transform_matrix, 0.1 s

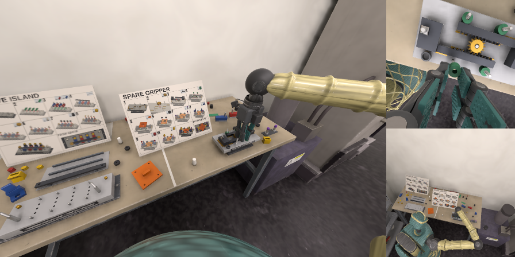R 566 -213 122, 0 1 -100, 41 -91 -1, 16. Base. Camera 136 -1 502, 78 1 -63, 1 -100 0
matrix: 0.911 0.412 -0.002 0.566 0.412 -0.911 0.006 -0.213 0.000 -0.007 -1.000 0.122; gripper: 0.016
base: 0.000 0.000 0.000

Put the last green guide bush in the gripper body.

matrix: 0.911 0.412 -0.002 0.566 0.412 -0.911 0.002 -0.214 -0.001 -0.003 -1.000 0.117; gripper: 0.000
